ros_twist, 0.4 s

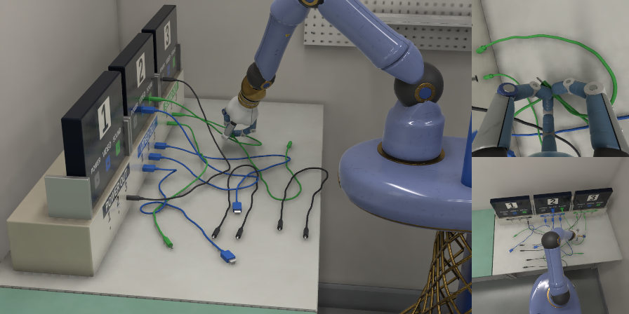R 527 -225 837, 36 -40 -84, -57 62 -54, 4, tips 0 -6 128, 11 5 134, -12 2 134. Base. Camera 300 1646 1645, 10 -90 -42, -99 -12 1

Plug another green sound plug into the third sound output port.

twist: {linear: {x: 0.000, y: -0.063, z: 0.004}, angular: {x: 0.00, y: -0.02, z: -0.13}}
gripper: {position: 0.000}
thumb: {thumb_x: 0.000, thumb_y: -0.002, thumb_z: 0.004}
index: {index_x: 0.003, index_y: 0.001, index_z: 0.006}
middle: {middle_x: -0.002, middle_y: 0.000, middle_z: 0.003}
cmd_vel: {linear: {x: 0.000, y: 0.000}, angular: {z: 0.000}}
